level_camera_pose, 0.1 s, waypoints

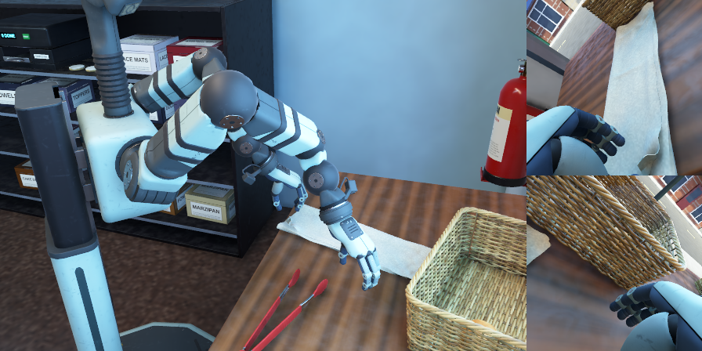R 167 604 747, 2 100 6, 60 4 -80, 67, tips 12 0 104, 17 79 106, 3 79 105, -11 80 102. L 42 615 1018, -1 100 2, -100 -1 -2, 32, tips 12 -17 104, 18 -61 106, 3 -62 106, -11 -62 103. Camera 673, -2 46 89, 100 4 0
R542651437502600506560504420067t500500500i500500500m500500500r500500500 L510654504499600502400499498032t500500500i500500500m500500500r500500500

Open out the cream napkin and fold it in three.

R541651436501600504562502421069i500502500m500501500r500501500 L510654504500600502400500493032
